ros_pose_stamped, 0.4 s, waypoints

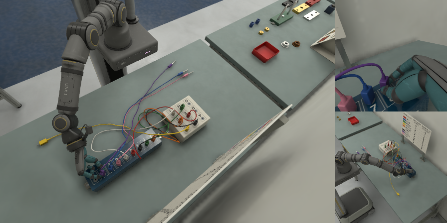R 608 -396 66, 66 46 -60, 60 -80 5, 0, tips 14 32 103, 14 49 104, 6 38 52. Base. Camera 804 -329 747, -33 36 -87, 62 78 10
pose: {position: {x: 0.6082, y: -0.3964, z: 0.0663}, orientation: {x: -0.846, y: -0.292, z: -0.430, w: 0.121}}
gripper: {position: 0.0000}
thumb: {thumb_x: 0.0139, thumb_y: 0.0325, thumb_z: 0.1027}
index: {index_x: 0.0140, index_y: 0.0494, index_z: 0.1042}
middle: {middle_x: 0.0055, middle_y: 0.0380, middle_z: 0.0523}
base: {forward: 0.0000, left: 0.0000, turn_left: 0.000}

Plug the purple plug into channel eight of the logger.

pose: {position: {x: 0.6114, y: -0.3941, z: 0.0602}, orientation: {x: -0.848, y: -0.292, z: -0.425, w: 0.124}}
thumb: {thumb_x: 0.0156, thumb_y: 0.0543, thumb_z: 0.0917}
index: {index_x: 0.0184, index_y: 0.0228, index_z: 0.0897}
middle: {middle_x: 0.0055, middle_y: 0.0374, middle_z: 0.0532}
base: {forward: 0.0000, left: -0.0002, turn_left: 0.000}
